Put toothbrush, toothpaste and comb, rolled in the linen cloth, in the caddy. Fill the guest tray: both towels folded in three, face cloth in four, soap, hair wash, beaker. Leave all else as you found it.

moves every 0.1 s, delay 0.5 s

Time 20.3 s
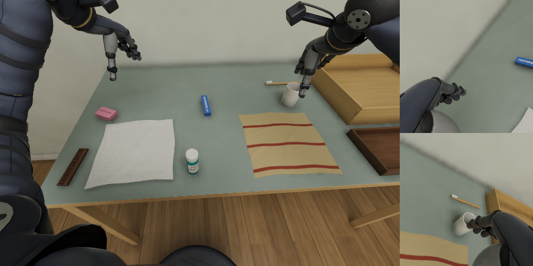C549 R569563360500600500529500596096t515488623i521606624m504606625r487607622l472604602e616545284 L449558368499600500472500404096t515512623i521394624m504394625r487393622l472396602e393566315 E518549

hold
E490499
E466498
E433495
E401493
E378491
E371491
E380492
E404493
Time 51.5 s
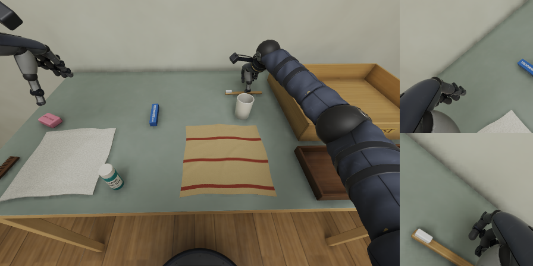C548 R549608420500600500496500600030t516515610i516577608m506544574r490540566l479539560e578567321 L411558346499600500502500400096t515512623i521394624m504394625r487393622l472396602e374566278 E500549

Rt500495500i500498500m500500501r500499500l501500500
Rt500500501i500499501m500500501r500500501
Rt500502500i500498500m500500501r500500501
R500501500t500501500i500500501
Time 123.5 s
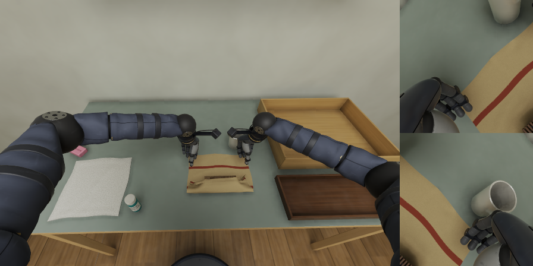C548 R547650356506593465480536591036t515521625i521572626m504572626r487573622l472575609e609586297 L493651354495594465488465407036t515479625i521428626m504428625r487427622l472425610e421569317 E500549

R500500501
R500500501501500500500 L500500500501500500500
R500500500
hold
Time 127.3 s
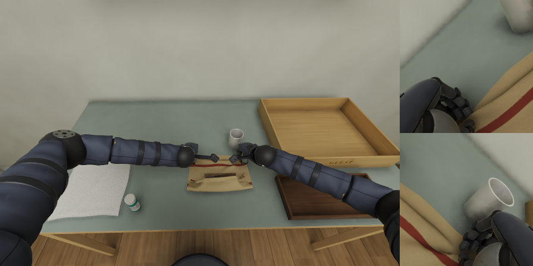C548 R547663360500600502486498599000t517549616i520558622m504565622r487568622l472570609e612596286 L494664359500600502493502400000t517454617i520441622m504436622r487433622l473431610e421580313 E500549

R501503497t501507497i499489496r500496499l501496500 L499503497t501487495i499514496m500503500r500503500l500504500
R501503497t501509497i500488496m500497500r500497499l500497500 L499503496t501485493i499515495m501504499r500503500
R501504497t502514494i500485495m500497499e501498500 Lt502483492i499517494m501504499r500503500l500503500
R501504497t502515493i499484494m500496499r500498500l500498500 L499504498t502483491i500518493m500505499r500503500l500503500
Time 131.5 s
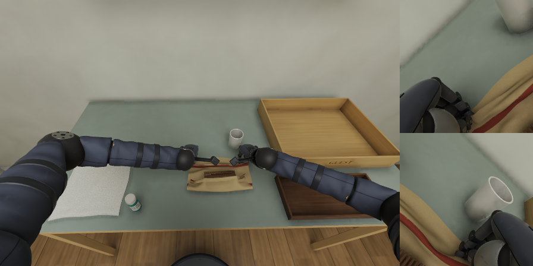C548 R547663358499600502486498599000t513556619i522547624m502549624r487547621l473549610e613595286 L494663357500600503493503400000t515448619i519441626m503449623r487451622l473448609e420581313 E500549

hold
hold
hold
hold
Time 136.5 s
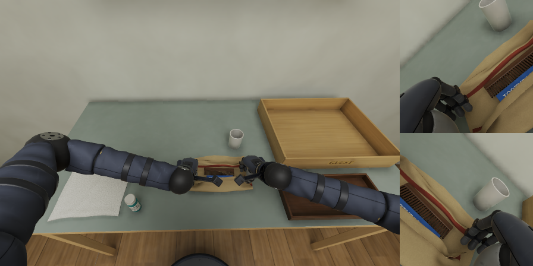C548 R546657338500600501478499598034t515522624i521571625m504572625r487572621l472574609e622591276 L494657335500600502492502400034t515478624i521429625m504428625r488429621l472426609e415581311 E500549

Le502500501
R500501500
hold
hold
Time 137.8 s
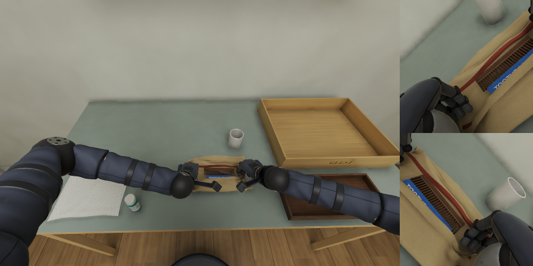C548 R546662338499600501469499595028t515526624i521569625m504569625r487568621l472570609e621592276 L494662334500600502491502400026t515472623i521431624m504431625r488433621l472431609e416583310 E500549

Rt500507498i500495499m500496499r500497500l500497500 Li500505500m500504500
Rt499489503i500505501m500502501r500498500l500498500 Lt500499500i500502500m500501500r500503500l500503500
Rt499494503i500502501m500501501r500498500l500498500 Lt501491498i500504499m500502500r500504500l501504500
Rt500502500i500498500m500499500 Lt500501500i500501500m500500501r500504500l501504500
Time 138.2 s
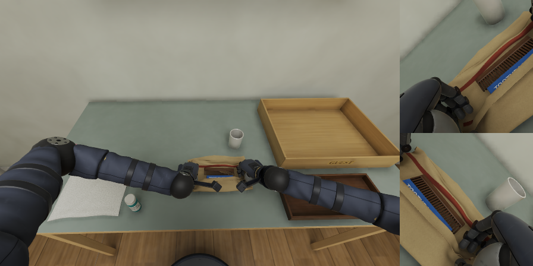C548 R546662338499600501469499595013t516537622i521563624m504566624r487563621l472565610e621592276 L494662334500600502491502400025t515471624i521431625m504432625r488434621l472432609e416583310 E500549

Rt501511496i500493498m500497499 Lt500497499i500504499m500502499r500503500l500503500
Rt501511496m500497499r500499500l500499500 Lt499501502i500503501m500505500l500502500
Rt499493503i500501502m500498501r500498500 Lt500500501
Rt499492504r500496500l500494500 Lt500499501i500503500r500505500l500505500
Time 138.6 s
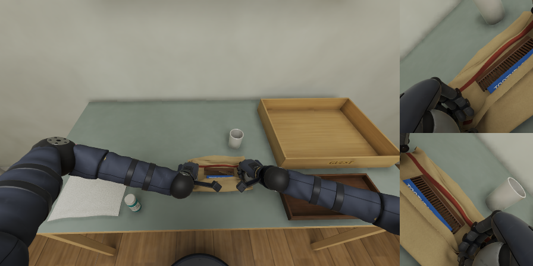C548 R546662338499600501469499595009t516539622i521561624m504563624r487561621l472563610e621592276 L494662334500600502491502400016t515467624i521437625m504436625r488438621l472435609e416583310 E500549

Rt499494504i500500502m500498502r500495500 Lt500496500i500506500m500505500l500505500
Rt500500501i500496500m500496500r500495500l501494500 Li500506500m500505500r500505500l500505500
Rt500503501i500494500m500495500r500495500l501494500 Lt500496500i500505500m500505500r500505500l500505500
Rt500504500i500494500m500495500r500495500l500494500 Lt500496500i500506499m500505500r500505500l500505500
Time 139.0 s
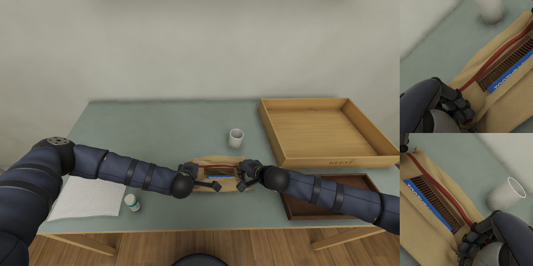C548 R546662338500600501469499595000t516545620i521558623m504561624r487559621l472561610e621592276 L494662334500600502491502400010t515465624i521440625m504439625r488441621l472439609e416583310 E500549

Rt500504500i500495500m500495500r500495500l500495499 Lt500496500i500506499m500505500r500505500l500506500
Rt500506500i500494499m500495500r500495500 Lt500496500m500505500r500504500
Rt500506500i500493498m500495500 Lt500495500i500504499m500505500
Rt500507499m500495500 Lt500494500
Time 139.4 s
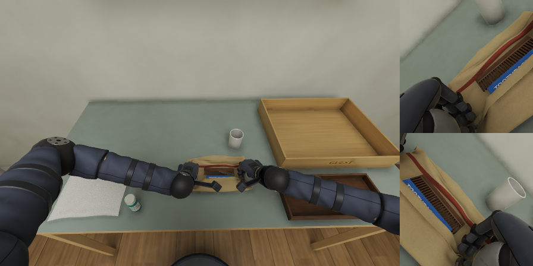C548 R546662338500600501469499595004t515538624i521556626m504558625r487554621l472555610e621592276 L494662334500600502491502400001t515461624i521446626m504445625r488446622l472445609e416583310 E500549

Rt501506498i499495498m500499499 L500499500i499503499m500501499
R500498500t502514496i499491497m500496498 L500497500t501489496i499507497m500503498
R500496500t503521493i498487495m500495497 L500495500t502481493i498511496m501505497
R500493500t503522492i498486495m500494498 L500493500t502478492i498513495m501507497
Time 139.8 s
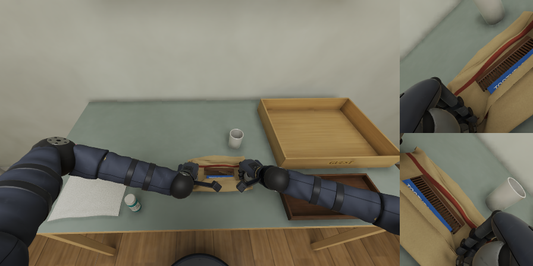C548 R546662338499600501469499595000t514541625i521553626m504552626r487548622l472549609e621592276 L494662334500600502491502400000t515460625i522450626m504451626r488452622l472451609e416583310 E500549

R500491500 L500492501
R500490499 L500491501
R500490499 L500491500t503480492
R501492500t504520493m501494497 L500493500
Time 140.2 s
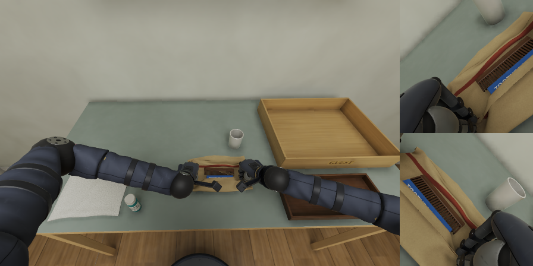C548 R546661338499600501469499595000t514543625i521551626m504549625r487547622l472549609e622592276 L494661334500600502491502400000t514458626i522450626m504452626r488453622l472451609e416583310 E500549

R501495501 L500496500
Rt503501499i502500500m500501499r500504500l500502501 L500498500t501500499i501500500m500497499r500496500l501496500
Rt503499499i502501500l500504500
hold
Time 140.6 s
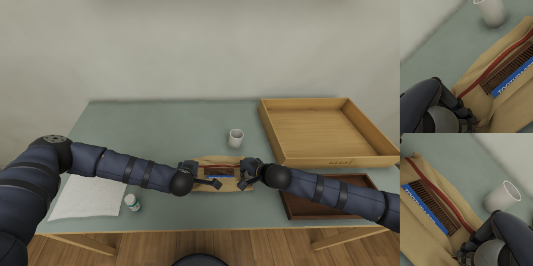C548 R546658338499600501469499595000t512545625i519549625m504549626r487547622l472549609e623590276 L494658335500600502491502400000t514456625i520450626m504452626r488453622l472451609e415581311 E500549

Rt502502499l500502500 Lt501493498i499503499m500501500
Rt503507498i500499499m500499499 Lt502488496i499506498m500503499
Rt503509497 Li499505498
Rt503508498 Lt502492497i500503498m500501499
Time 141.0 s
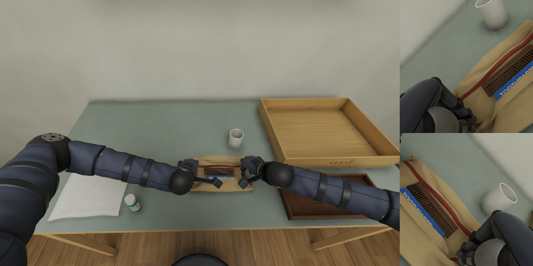C548 R546656338500600501469499595000t512543625i521549625m504550626r487548621l472550609e623589276 L494656335500600502491502400000t514458625i521449626m504451625r488451622l473450609e415580311 E500549

Rt503508498m501498500
Rt503506499i499500500m501499500r500501500l500501500 Lt502494498i500499500m500500499r500499500l500499500
Rt503503499i500502500 L500500500t502496499i500497501m500499500
R499500500500502500500t503493500i500508501m500509500r500509500l500507500 L501501501t502507500i500490501m500491501r500492500l500492500
R498501500499503500500t503494500i500508501m500504500r500504500l501504500 L501502501499499500500t501505500i500493500m500496500r500497500l500495500
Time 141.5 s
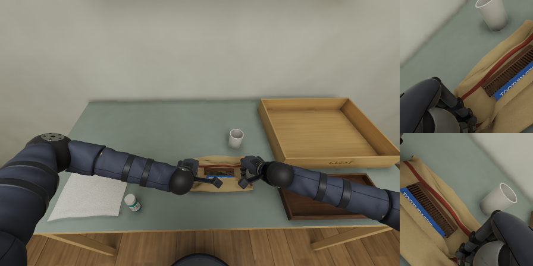C548 R546656338500600501469499595000t512542624i521548625m504551625r487550622l472553609e623589276 L494656335500600502491502400000t514457625i521450625m504450625r488449622l473448609e415580311 E500549

R498503500499503500500t502493500i500511500m500508500r500508500l500506500 L501503500499498500500t501509500i500494499m500492500r500492500l499492500
R499504500499503500500t501494500i500511501m500505500l500506500 L501504500499498500500t500507500i500492500m500494500r500496500l499494500e505500502
R500505500499503500500t500494500i500510499m500507500r500507500l500507500 L502505500t500508500i500492500m500491500r500491500l500493500
R500506500t500489500i500513500m500511500r501510500l500509500 L502505500500499500500t500511500i500489500m500489500r500490500l500491500
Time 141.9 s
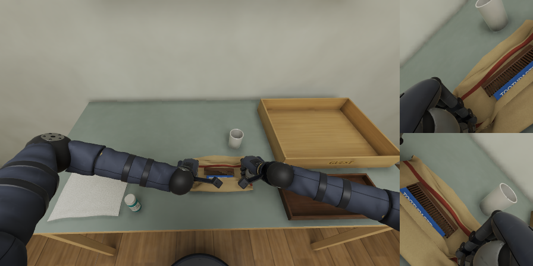C548 R546656338499600501470499595000t513541625i521549625m504552625r487553621l472555609e623590277 L495656335500600502491502400000t514459624i521447626m504447625r488447622l473445609e415581311 E500549

R500508500500501499500i500510499r500510500l500509500 L500507500r500490500l501491500
R500509500r500507500l500507500 L499508500t500505500
R500509500l500504500 L499508500l500497500
R500508500 L499508500
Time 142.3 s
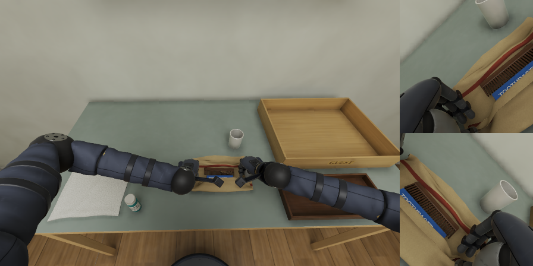C548 R545657338499600500475500597014t515532625i521560626m504561625r487561621l472563609e621591277 L495658335500600500493500400015t515468624i521438626m504438625r488439622l472436609e417581311 E500549

R500506500 L500506500
R500504500 L500504500
R500503500 L500502500
hold
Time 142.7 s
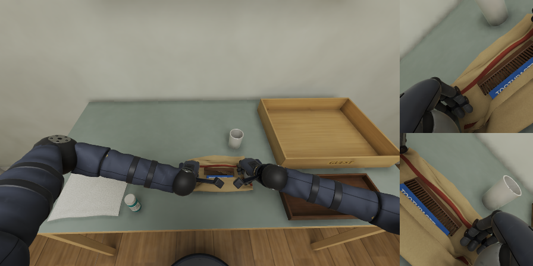C548 R545661338500600500475500597031t515524625i521570625m504570625r487571621l472572609e620593277 L495661335499600500494500400031t515476624i521430625m504430625r488429622l473427609e418583311 E500549

Rt501500500
hold
Rt501502500i500499500m500498500r500498500l500498500 Lt500498500i500502500m500501500r500502500l500501500
R500503499t501506499m500499500r500494500l500495500 Lt501495499r500506500l500506500
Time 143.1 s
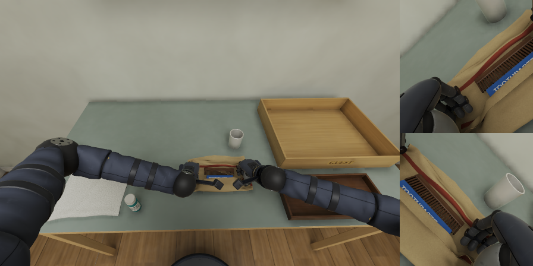C548 R545663339500600500475500597032t514523625i521570625m504570625r487571621l472573609e620594277 L495663335499600501494501400031t515476624i521430625m504430625r488429622l472427609e418584311 E500549

R500502498t502513497i500495499m500497499 L500502499t501489498i500505499m500502500r500506500
R501502497t502520494i500491498m500496498 Lt501483496i500509498m500504499r500505500l500505500
Rt502519495i500490498m500495499r500498500l500498500 L500502498t501481494i500511497m500505498
R500501498m500496499l500498500 L500501497t501486495m500505499r500502500l500502500
R500500497i500495499m500496500r500497500l500497500 L500500497t501492497i499506498m500504499r500503500l500503500
Rt500504499i500496499m500496500r500496500l500496500 L500499498i499504499m500503500
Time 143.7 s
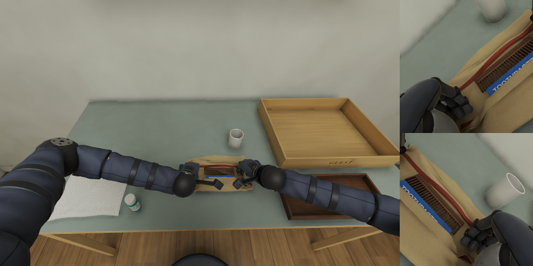C548 R545663338500600500475500597029t515526624i521570625m504569625r487567622l472569609e620594277 L495663335499600501494500400027t515473624i521432625m504431625r488433622l472431609e418584311 E500549

R501500498t500504499i500495499l500496500 L500500498t501496499m500503500r500502500l500502500
R501500498t500505499i500494499m500497500r500497500l500497500 L500500498t501495499i500505499r500502500l500502500
R501500498r500497500l500497500e501497501 L500500498t501494499i500506499m500503500r500502500l501502500
R501501498t500506498i499493498m500497499r500497500 L500500498t501494498r500502500l501502500
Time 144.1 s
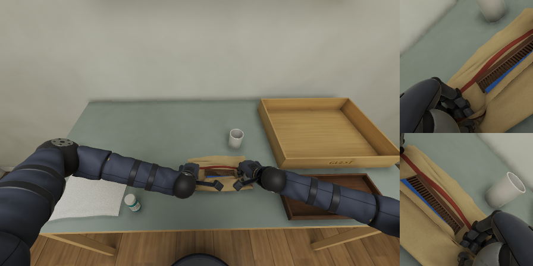C548 R545663337500600500475500597001t517546619i521560623m504563623r487564622l472566609e620594276 L495663334499600500494500400001t516455619i521441623m504436623r488437622l472435609e418585310 E500549

R501501498i499492498r500497500l501497500 L499500497t501493497i500508498m500503499r500503500l500503500
R501501498t500507498m500497500 Lt501492497m500503499
R501501498 L500500498i500509497r500502500l500502500
Rt501508497i500491497m500497500r500499500l500499500
